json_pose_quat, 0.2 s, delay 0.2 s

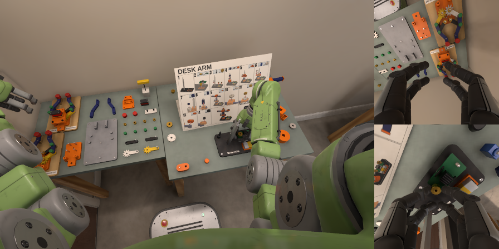R 406 -311 46, -17 20 -97, -77 -64 0, 19, tips 18 -18 147, 18 18 147, -18 10 147, -18 -8 147. L 577 486 254, 16 -6 -99, 34 94 0, 30, tips 18 23 147, 18 -23 146, -18 -22 146, -18 23 147. Base. Camera 99 -11 784, 48 -9 -87, -19 -98 0
{"right": {"position": [0.406, -0.311, 0.046], "rotation": [0.054, -0.898, 0.421, 0.118], "gripper": 0.019, "thumb": [0.018, -0.018, 0.147], "index": [0.018, 0.018, 0.147], "middle": [-0.018, 0.010, 0.147], "ring": [-0.018, -0.008, 0.147]}, "left": {"position": [0.577, 0.486, 0.254], "rotation": [0.082, 0.173, 0.981, -0.014], "gripper": 0.030, "thumb": [0.018, 0.023, 0.147], "index": [0.018, -0.023, 0.146], "middle": [-0.018, -0.022, 0.146], "ring": [-0.018, 0.023, 0.147]}, "base": [0.000, 0.000, 0.000]}

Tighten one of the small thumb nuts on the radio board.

{"right": {"position": [0.407, -0.311, 0.046], "rotation": [0.059, -0.880, 0.457, 0.114], "gripper": 0.000, "thumb": [0.018, 0.000, 0.139], "index": [0.018, -0.008, 0.134], "middle": [-0.018, -0.016, 0.133], "ring": [-0.018, 0.018, 0.132]}, "left": {"gripper": 0.031, "index": [0.018, -0.024, 0.147], "ring": [-0.018, 0.022, 0.146]}}
